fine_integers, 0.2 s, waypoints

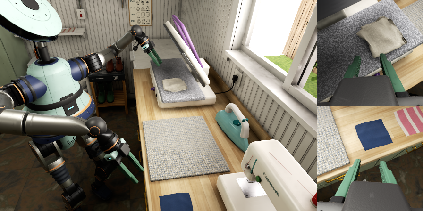R 659 -94 1033, 55 19 -82, 31 -95 -1, 40. L 280 551 1127, 57 21 -79, 35 -94 0, 40. Camera 988 -422 1662, -48 66 -58, 80 59 1
65918,-9361,103320,-28600,-4550,-9093,4045,27983,55108,112709,-28283,-5075,-9604,3972

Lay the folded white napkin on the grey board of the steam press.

65915,-9367,103315,-28601,-4551,-9092,4046,26894,54937,113538,-28283,-5094,-9577,7172
